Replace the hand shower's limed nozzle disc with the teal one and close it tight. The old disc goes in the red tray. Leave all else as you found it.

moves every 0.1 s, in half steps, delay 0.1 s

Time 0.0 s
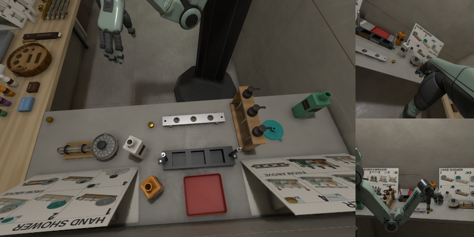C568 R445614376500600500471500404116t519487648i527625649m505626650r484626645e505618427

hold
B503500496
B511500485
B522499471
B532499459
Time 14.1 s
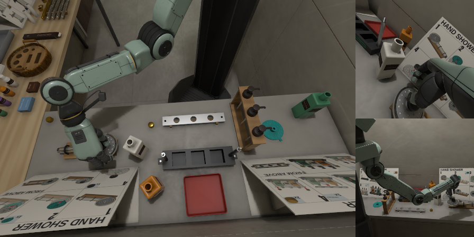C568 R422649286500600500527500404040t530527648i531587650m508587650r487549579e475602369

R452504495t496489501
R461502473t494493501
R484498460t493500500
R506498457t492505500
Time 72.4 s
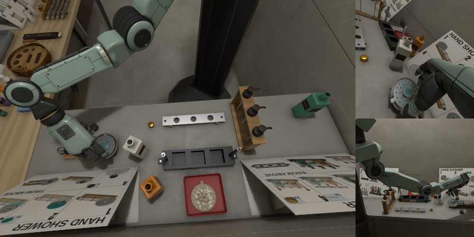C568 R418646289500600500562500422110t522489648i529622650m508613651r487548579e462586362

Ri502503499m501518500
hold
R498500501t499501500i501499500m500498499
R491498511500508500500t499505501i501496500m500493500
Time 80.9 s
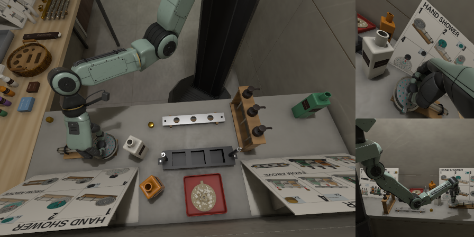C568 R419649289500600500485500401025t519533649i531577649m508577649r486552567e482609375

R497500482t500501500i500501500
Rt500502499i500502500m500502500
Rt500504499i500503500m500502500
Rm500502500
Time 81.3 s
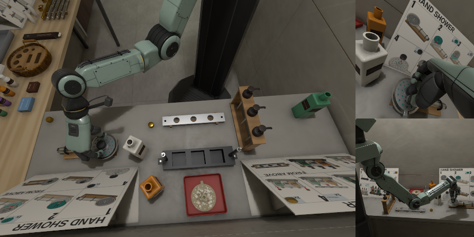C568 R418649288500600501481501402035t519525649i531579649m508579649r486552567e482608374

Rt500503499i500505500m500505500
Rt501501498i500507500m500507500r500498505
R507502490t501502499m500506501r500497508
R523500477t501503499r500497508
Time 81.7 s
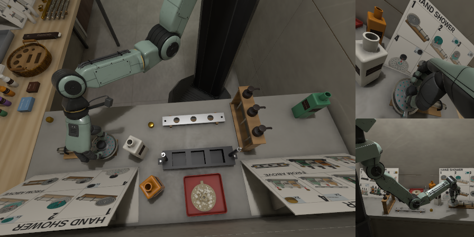C568 R419650286500600501481501402046t518522649i531586649m508586650r487549574e482608374

R526498464r500499506
R512498455t502508499r500500504
R487500455t500510499i500500501r500500503
R466500466t498510499
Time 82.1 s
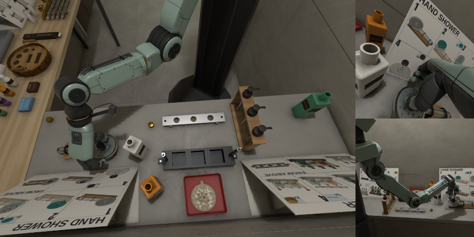C568 R421650278500600501481501402042t525526648i531586650m508586650r487549579e482606369

R453500489t495507499
R452498515t493503500
R467500533498498501500t494498501
R490502544t496495501
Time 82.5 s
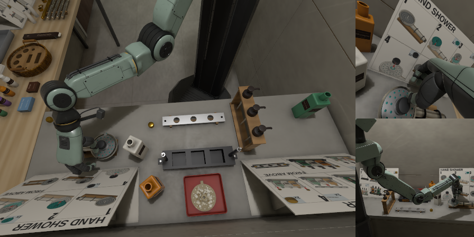C568 R412649280500600500481500402033t518535647i531586650m508586650r487549580e476602368

R513502542t499492502
R535504532t501490502
R548504512t504490502
R551504488t509493501
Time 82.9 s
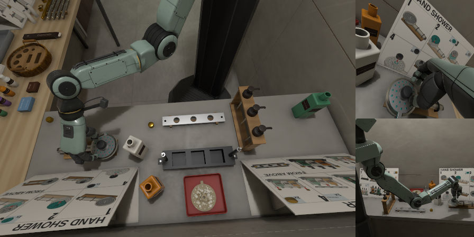C568 R417649287499600500481500402044t511523649i531586650m508586650r487549580e481608373

R537504466t511499501
R515504452t509505500
R489502457t505508499
R466500470t501509499
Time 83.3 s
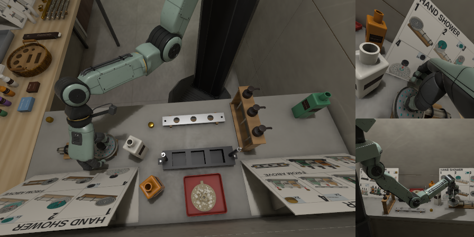C568 R421650278500600501482501402046t527521649i531586650m508586650r487549580e482606369

R456498490t497508499
R453500514t493505499
R466502534t491500500
R488504548t491494501
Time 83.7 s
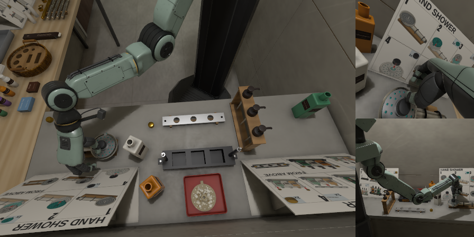C568 R413649279500600500481500402032t523536647i531586650m508586650r487549580e477602368

R511504546t494490502
R534506534t498486502
R548506515t502487502
R551506488t507491502
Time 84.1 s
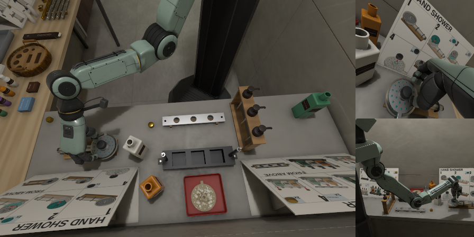C568 R417649286499600500481500402045t511522648i531586650m508586650r487549580e481608373

R538504468t509498501
R517504456t509504500
R490502458t506508500
R466500470t502510499
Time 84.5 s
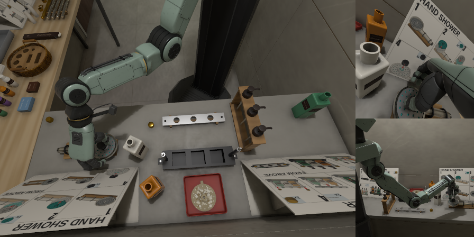C568 R421650278500600500482500402051t525517649i531586650m508586650r487549580e482606369

R454500491t497511499
R450500513t493507499
R463502534t491501500
R482504547t490495501
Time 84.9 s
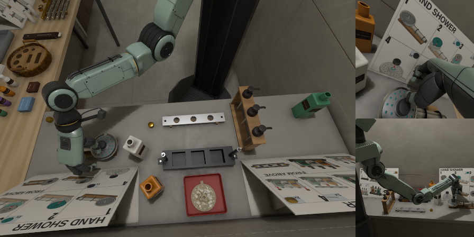C568 R412649280500600500481500402031t521536647i531586650m508586650r487549580e477602368

R509504547t493490502
R537504535t497488502
R551504513t501489501
R552506487t506493501
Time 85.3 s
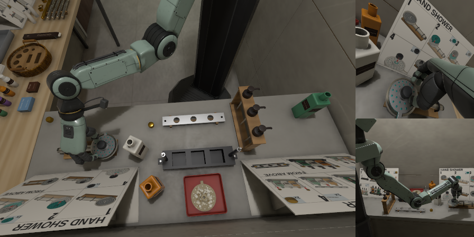C568 R417649286499600500481500402045t511522648i531586650m508586650r487549580e481608373

R539504465t509499501
R517504448t510505501
R490502448t506511500
R464500464t502513499
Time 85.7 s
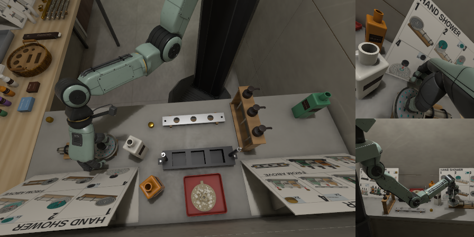C568 R422650277500600500482500402049t524519650i531586650m508586650r487549580e482605368

R450498489t498510499
R453500517t497505499
R468500538t497501500
R490500549t497498500
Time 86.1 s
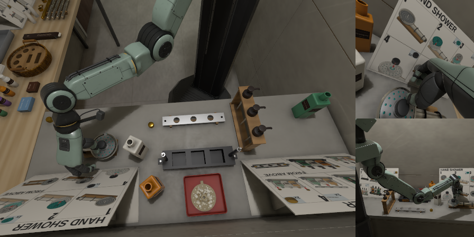C568 R412650279500600500482500402035t521533648i531586650m508586650r487549580e476601367

R515502548t498494501
R537504538t500491501
R549506517t504488502
R555508490t509486503
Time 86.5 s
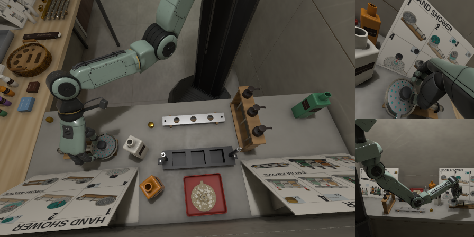C568 R417649286498600500482499402040t507527647i531586650m508586650r487549580e481607373

R548512468t513487503
R527512449t518498502
R495508445t514509501
R465502461t506511500
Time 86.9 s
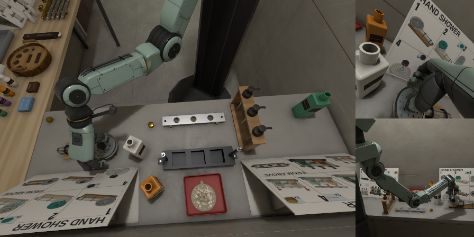C568 R421650277500600501482501402049t525518650i531586650m508586650r487549580e482605368

R451500490t501508499
R454498518t495505499
R468498538
R490502551t491496500
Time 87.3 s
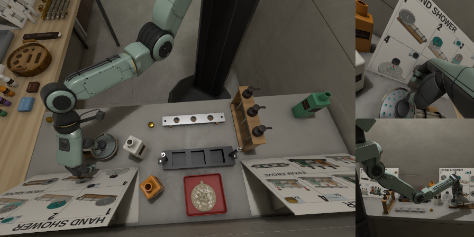C568 R412649280500600500482500402033t523535647i531586650m508586650r487549580e476601367

R513504552t493492501
R536506540t497487502
R543506526t502485503
R531508512t507486503
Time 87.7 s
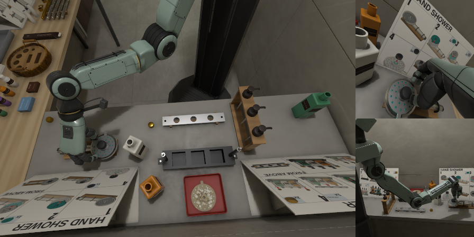C568 R416649287499600500482499402042t511525648i531586650m508586650r487549580e481608373

Rt509493502
R502502499t505500500
Rt502505499
R501500504t500506499
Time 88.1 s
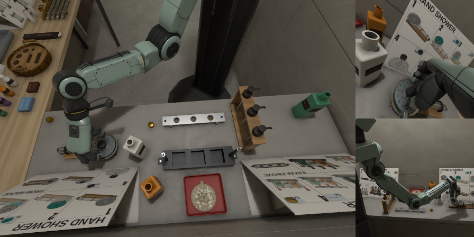C568 R418650287500600500482500402047t520521649i531586650m508586650r487549580e482608374

R504500512t499506499
R503500515t499501500i500495500m501497500
Ri500494500m501495500
Ri500493500m500495500
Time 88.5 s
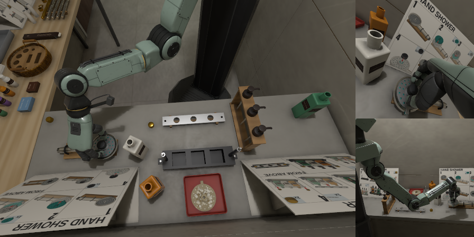C568 R419650289500600500482500402039t519524649i531581650m509583650r487549580e483610375

Ri500493500m500495500
Ri500493500m500495500
Ri500493500m500495500
Ri500499499m500495500
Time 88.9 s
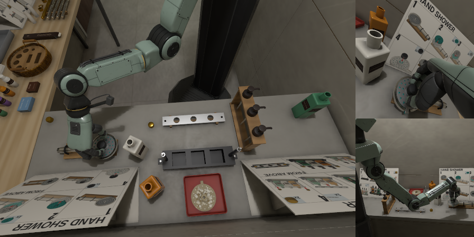C568 R419650289500600500482500402035t519523649i531576651m508577650r487549580e483609375

Rm500498500
Rt501511498i499492498m500496498r500500499
Rt502523495i498486496m499491495r500500497
Rt503533491i497481494m499485493r500500496
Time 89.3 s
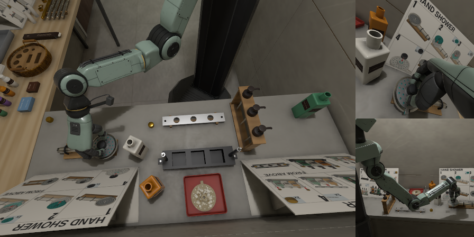C568 R419650289500600500482500402027t520530648i531574650m508576650r487549578e483609375

Rt503533489i497480493m499483492r500500496
Rt504534489i497479493m499481492r500500497
Rr500500497
R500498503502512499500r500501497
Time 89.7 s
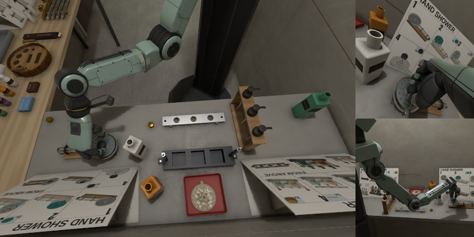C568 R419650289500600499482499402025t519530648i532572650m508576650r487549574e483610375

R500500503502538499500t504534488r500501497
R500500503503558500500r500501497
R498500504503566500500
R497500502502566499500t511533489r500501497
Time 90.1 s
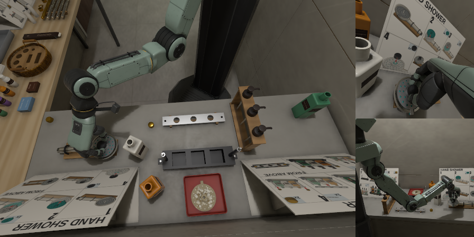C568 R419650289500600499448500415023t512532647i533570650m508577651r487550570e490613376

R497500502503564500500m499479490
R497500502501552502500t516533489r500501498
R498498504501528502500
R496498505503510500500t519534488
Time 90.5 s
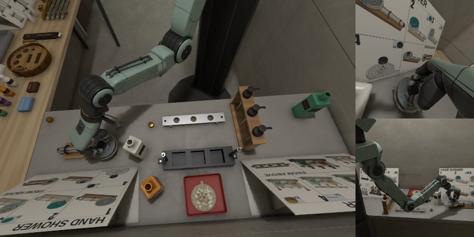C568 R419650288500600499421499438022t510532647i533568650m510578651r487551567e494614375

Rt520533489i495484493m497478489r500501500
hold
Rt506519495i497491497m498487495
Rt491501499i501500500m501499500r500499500
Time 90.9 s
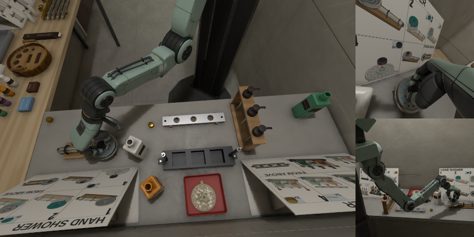C568 R419651288500600499421499438021t521532648i532568649m509577651r487552567e494614375

Rt490499499i501501500m501501500
Rt491499499i500501500m501501500
Rt495500499i499500500m500501500
Rt498500500i499500500m500501500
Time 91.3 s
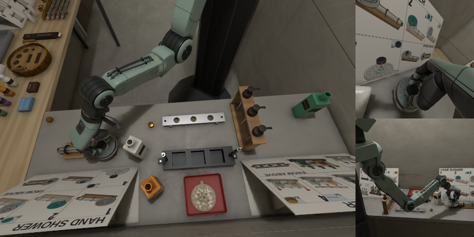C568 R418650289500600500421500439027t511530647i533572651m510579651r487551567e494614375

Rt499496500i499503499m500504500
Rt504493500i500511499m499506499r500498505
Rt506493501i498516498m499507499r500499506
Rt506497501i498514499r500500508
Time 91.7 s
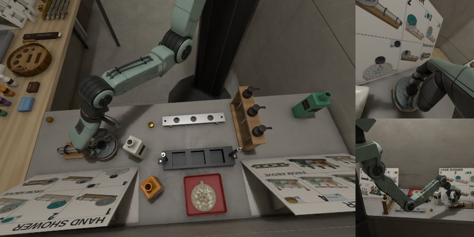C568 R418650289500600500420500439042t514523648i532583649m509585650r487549572e493614375

Rt504501501i498505501m499502500r500499507
Rt503503500i499499501r500499505
R502492499r500499503
R500472500
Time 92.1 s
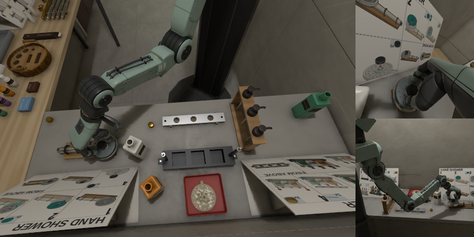C568 R418650289500600500421500439044t519525648i530587650m508587650r487549579e493614375

R502450503497498502500t501497500i500503500m500504500
R507436507491494509500t500493500i500507500m500507500
R514426517487488512500t500490500i500510500m500510499
R521412527484486516500t500490500i500510500m500510499
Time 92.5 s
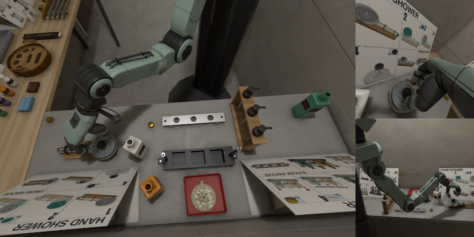C568 R420636290494600494424491436057t519519648i530594650m508594650r487548579e495615377

R529406533483486517500m500506500
R532408538481486518500
R532424538484486519500
R529446533487488517500
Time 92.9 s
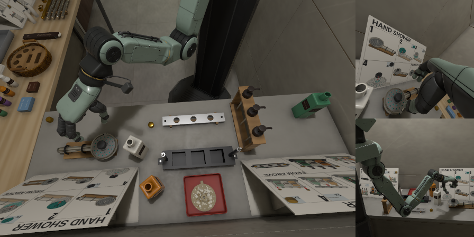C568 R427615299480595478435470430069t519512648i530600650m508600650r487548579e501620385

R522468524491490511500
R511488512
hold
hold
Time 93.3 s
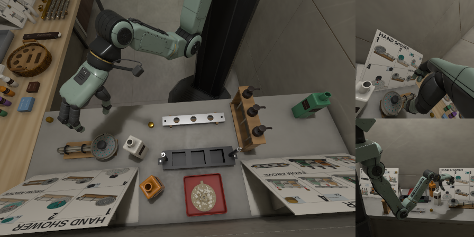C568 R429612301477594474439465429069t519512648i530600650m508600650r487548579e503622389

hold
hold
hold
hold
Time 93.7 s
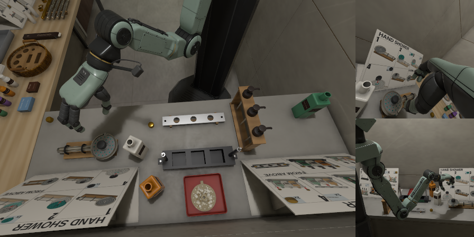C568 R429612301477594474438466429069t519512648i530600650m508600650r487548579e503622389

hold
hold
hold
hold
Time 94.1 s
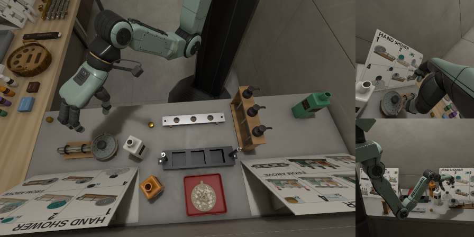C568 R429612301477594474438466429069t519512648i530600650m508600650r487548579e503622389

done
